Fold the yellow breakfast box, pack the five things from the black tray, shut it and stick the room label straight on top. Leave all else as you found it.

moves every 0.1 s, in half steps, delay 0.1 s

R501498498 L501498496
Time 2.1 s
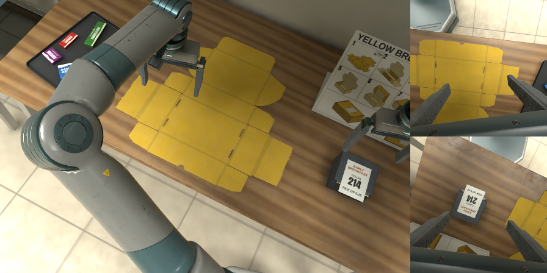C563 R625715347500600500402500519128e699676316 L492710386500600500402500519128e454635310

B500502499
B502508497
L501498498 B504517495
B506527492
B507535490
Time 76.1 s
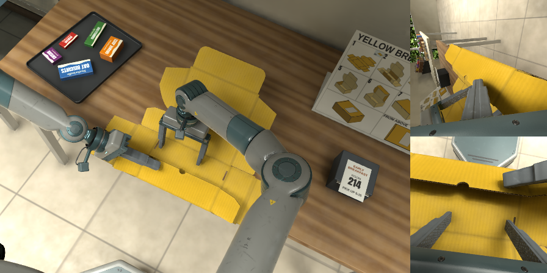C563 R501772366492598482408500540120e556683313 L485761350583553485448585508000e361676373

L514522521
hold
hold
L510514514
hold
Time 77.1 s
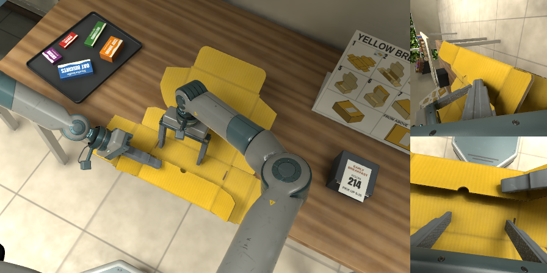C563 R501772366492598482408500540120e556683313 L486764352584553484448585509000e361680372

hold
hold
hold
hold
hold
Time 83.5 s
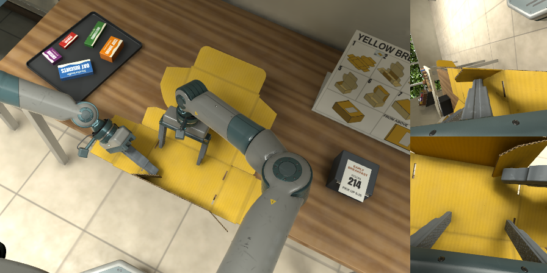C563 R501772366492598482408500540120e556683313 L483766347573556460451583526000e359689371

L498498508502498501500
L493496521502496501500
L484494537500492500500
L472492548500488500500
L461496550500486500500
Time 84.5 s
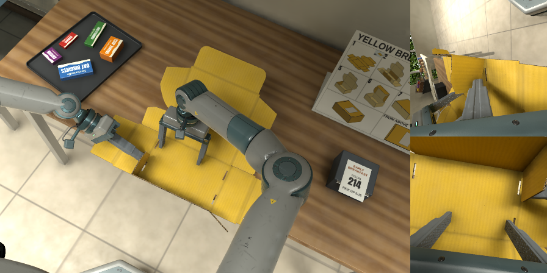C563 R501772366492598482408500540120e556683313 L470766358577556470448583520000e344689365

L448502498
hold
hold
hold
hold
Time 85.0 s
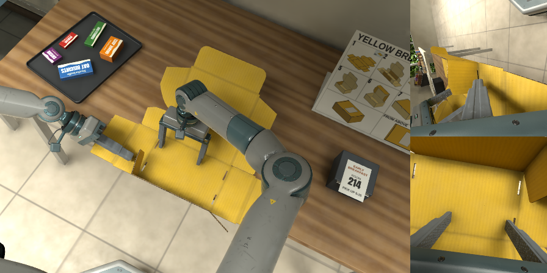C563 R501772366492598482408500540120e556683313 L464766358579556474447583517000e337688361

R500512494497500501460 L493490508488496505540
R498512493497500501460 L487480521475490507540
R498512493500500500460 L481470532465486510540
R497512495502500501460 L482466536460484512526e495500496
R498512493509500497460 L483468539458484512500
R502514492517502493486 L487474540458482512500
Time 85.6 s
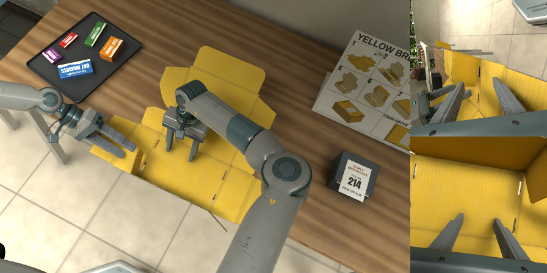C563 R501772366492598482408500540042e557683312 L461762363578555470442581499065e336687360

R501514492525500489500 L493484542458482512500e509514505
R498514493529500488500 L498492544460480512500e513520506
R500512494530500486500 L502500545462478513500e518528508
R500512494530500486500 L506504546462478515500e520528509
R500510494530500486500 L508508547462476515500e524532510
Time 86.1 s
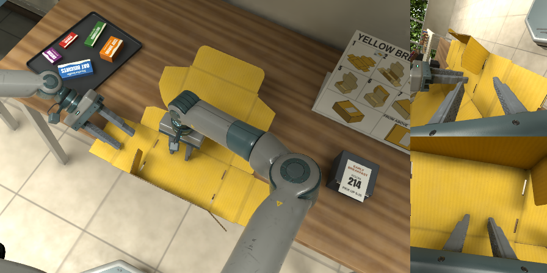C563 R501773366500600500409500541040e560678310 L460760371578553465438572470065e338690361

R500508494530500486500 L512510548462476515500
R502508492530500486500 L514512549463474515500e528534511
R502508492530500486500 L518512548464474514500
R502510492532498487500 L516514547464476514500e532538510
R502510494529498488500 L516514549464476514500e534538511
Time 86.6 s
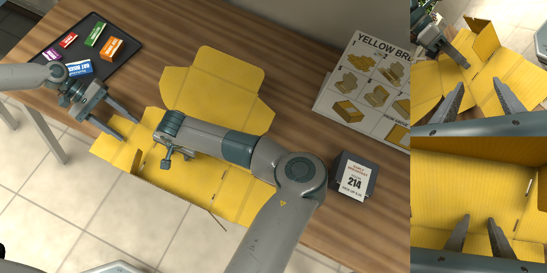C563 R501772366510597520409500541040e562675309 L462762381578552465438555444065e343696363

R502510494520498492500 L516514549463476515500e535540509
R502512494510500495500 L514514549463474515500
R502512494 L513514550463474515500e535534509
L511514550463474515500
L512514548463476515500e541530511
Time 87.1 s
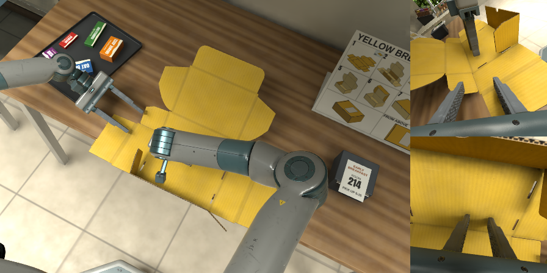C563 R501772365514594532409500541040e561674310 L464765391579551465445532423065e349702365

L516512549464474514500
L516512547464476514500e543534510
L517510544466476514500e542534507
L511508531475482511500
L507504517
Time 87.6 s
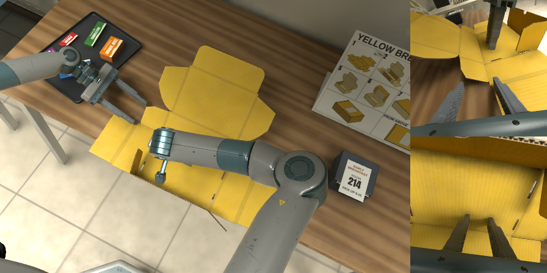C563 R501772365514594532409500541040e561674310 L467768400579550465456507410065e357708366

hold
hold
hold
hold
L523498487
L547500473
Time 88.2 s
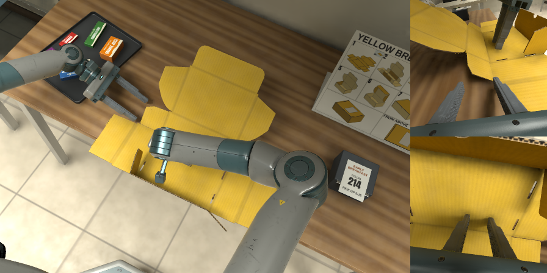C563 R501772365514594532409500541040e561674310 L468768401580550466459503409065e357708366

L574500459
L591498454
L598496452
L597494454e556504516
L584498456500500500500
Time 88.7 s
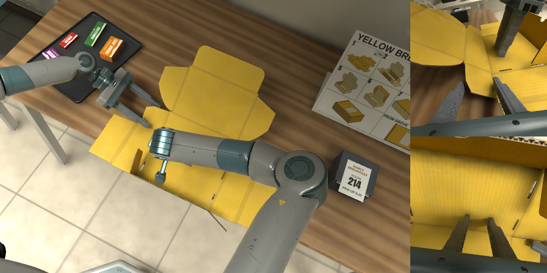C563 R501772365514594532409500541040e561674310 L482768394580550466459503409065e364710368

L569498457
L543502457
L522504459
L502504456
L490506453
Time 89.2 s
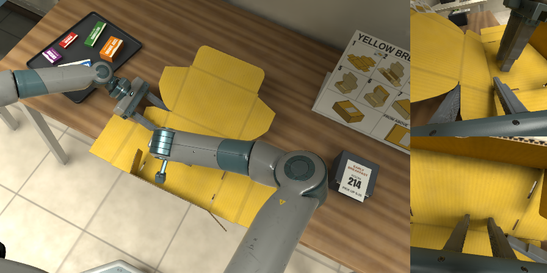C563 R501772365514594532409500541040e561674310 L492768387580550466459503409065e368710369

L485506449
L484504451
L486502460
L486500464e482494496
L490502472
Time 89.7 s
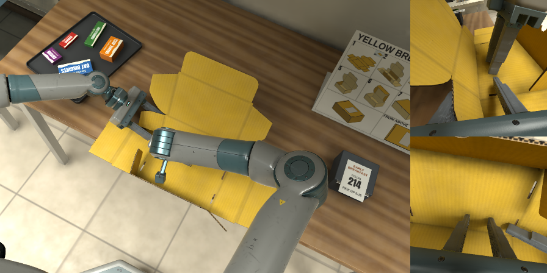C563 R501772365514594532409500541040e561674310 L490769378580550466459503409065e362710367

L492500479
hold
hold
L499498496
hold
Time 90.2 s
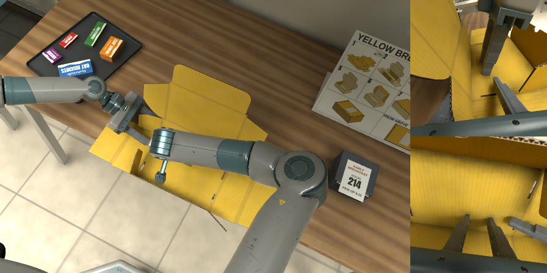C563 R501772365514594532409500541040e561674310 L488769376580550466459503409065e360709367

hold
hold
L498500493
L495500488
L494502487
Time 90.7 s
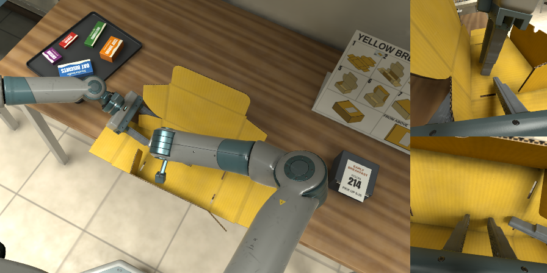C563 R501772365514594532409500541040e561674310 L488769375580550466459503409065e360709367

L495504488
L496508492
L497512495
L499512497
L501512498
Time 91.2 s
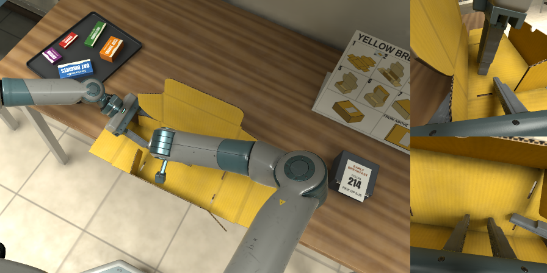C563 R501772365514594532409500541040e561674310 L487770374580549466459503409065e359710366

hold
hold
hold
hold
R519486479500502506460
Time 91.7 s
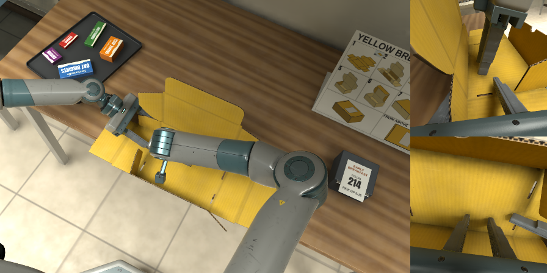C563 R501772365514594532409500541040e561674310 L487770374580549465459502409065e359710366

R537462464500506513500
R558456451498512525500
R569458449500518534500
R576476447497520541500
R580486448498522544500e624516372
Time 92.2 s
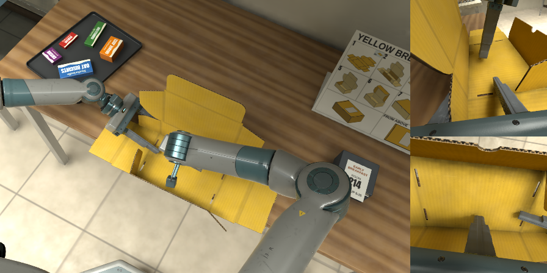C563 R509766359505595531412489547000e578673296 L487770374580549465459501409065e359710366

R582490449498522546500
R584490449500524546500
R585490452500522546500
R586492450498522546500
R585494452498522546500e569528358
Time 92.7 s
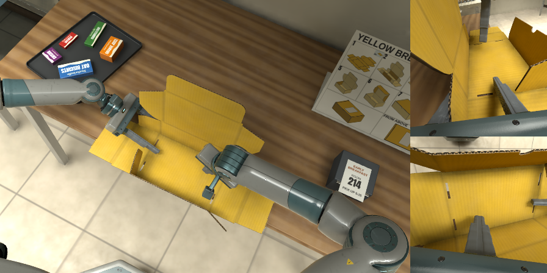C563 R523765350483594531425468558000e595676275 L487770374580549465459501409065e359711367

R584494454498524546500
R583496458498524546500
R583496464496522545500
R579494471494520544500
R576496479492518546500
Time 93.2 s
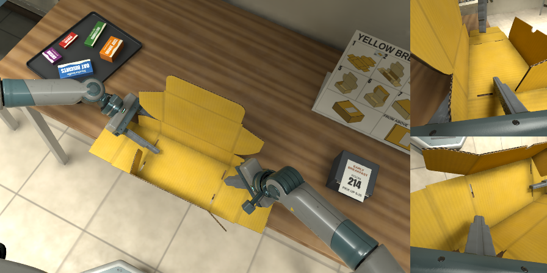C563 R541764341459585533450448569000e607683244 L487770374580549465459501409065e359710366

R571498489489516547500
R568500499487512546500
R566502505486510548500
R566502509485510548500
R568502522485508546500
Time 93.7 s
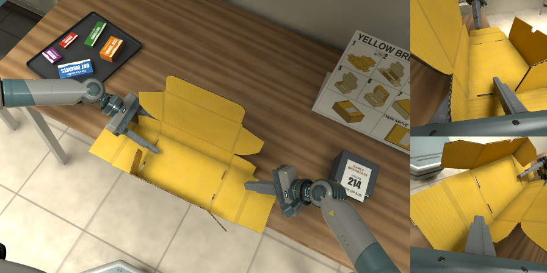C563 R555764339438572532473443577000e608692237 L488770374580549465459501409065e359710366

R568500543484506543500e478546568
R552504572487500534500
R528510595488496525500
R478512594
R437512578
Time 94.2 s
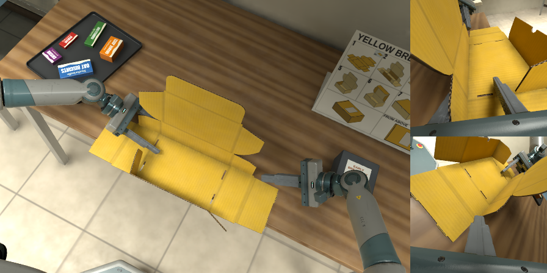C563 R566766350422557526488446583000e602701255 L488770374580549465459501409065e359711366

R432508547497498501500
R453504523
hold
hold
hold
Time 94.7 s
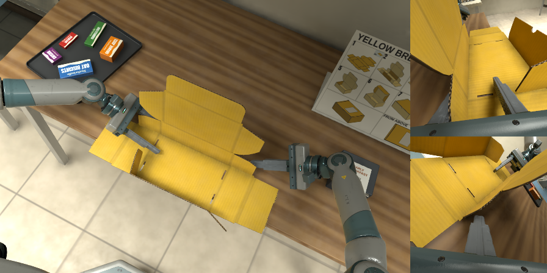C563 R557767358421556524488447584000e599703261 L488770374580549465459501409065e359711366

hold
R498498499
hold
R499498502
R499500504
hold
R499500502
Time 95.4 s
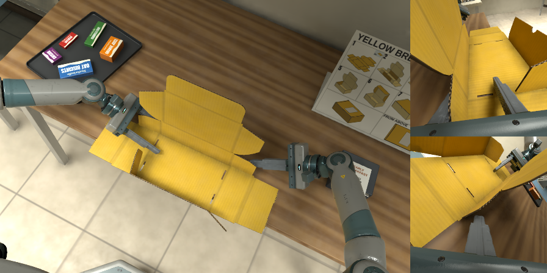C563 R557767359421556525488447584000e598703262 L488770374580549465459501409065e359711366

hold
hold
R495498484500502500500
R487496468500504500500
R480496451500508500500e526488439
R469496440500514500500
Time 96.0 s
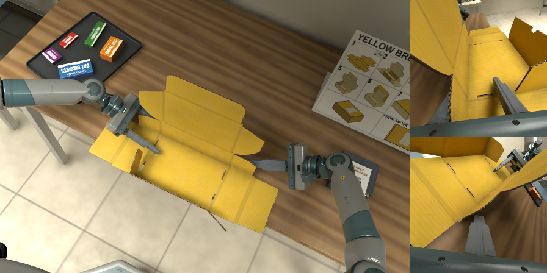C563 R556767357421556525489447584000e600702257 L488770374580549465459501409065e359711366

R457496438500518500500
R443496442500518500500
R432496451500518500500
R426496463500518500500
R425496478500520500500
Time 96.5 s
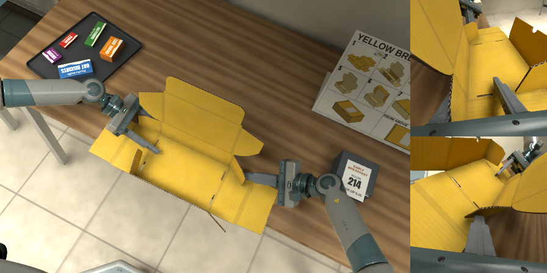C563 R547767346425557534499447585000e606699242 L488770374580549465459501409065e359711366

R427492493500522500500e505484485
R432492507499524502500
R437492519501526503500
R445494528501526503500
R452494537502524501500
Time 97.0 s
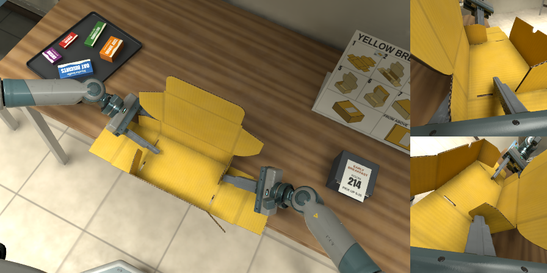C563 R534767346431556546512447584000e606696241 L488770374580549465459501409065e359710366

R462496540500522500500e495470549
R470498541500520500500
R479502537500518500500
R484502530500516500500
R491500522
